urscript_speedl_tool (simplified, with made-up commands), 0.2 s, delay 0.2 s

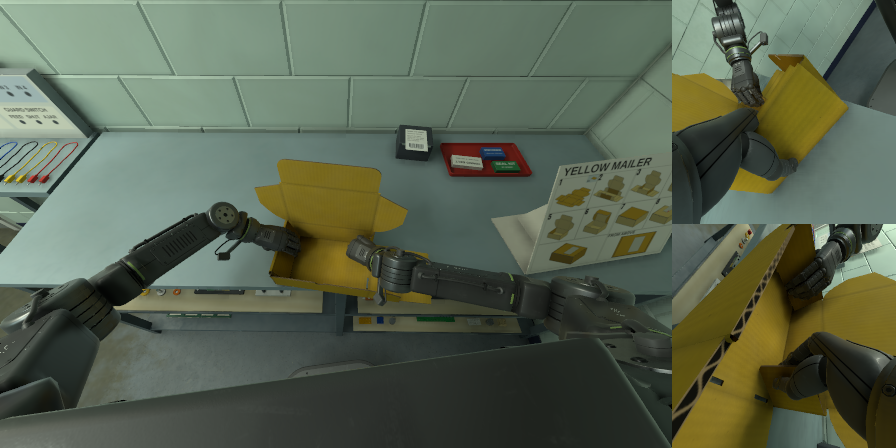R 69 628 321, 21 86 47, -89 -4 46, 0, tips 12 33 104, 18 43 106, 5 42 103, -10 41 102, -24 40 92. L -146 638 333, 19 97 17, -97 16 21, 30, tips 13 -27 104, 17 -70 105, 4 -71 105, -10 -68 102, -23 -70 92. Base. Head -7 56. Camera 1460, 0 83 56, 100 0 0

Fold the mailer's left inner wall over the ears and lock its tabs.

right: speedl(in_tool([-0.001, 0.003, 0.001, 0.00, 0.00, 0.00]), a=5)
right: rq_move(255)
right: set_thumb([0.000, 0.000, 0.000])
right: set_index([0.000, 0.000, 0.000])
right: set_middle([0.000, 0.000, 0.000])
right: set_ring([0.000, 0.000, 0.000])
right: set_little([0.000, 0.000, 0.000])
left: speedl(in_tool([0.002, 0.006, 0.000, 0.00, 0.00, 0.00]), a=5)
left: rq_move(242)
left: set_thumb([0.000, 0.000, 0.000])
left: set_index([0.000, 0.000, 0.000])
left: set_middle([0.000, 0.000, 0.000])
left: set_ring([0.000, -0.017, 0.000])
left: set_little([0.000, -0.010, 0.000])
set_base([0.000, 0.000, 0.00])
set_head([0.00, 0.00])
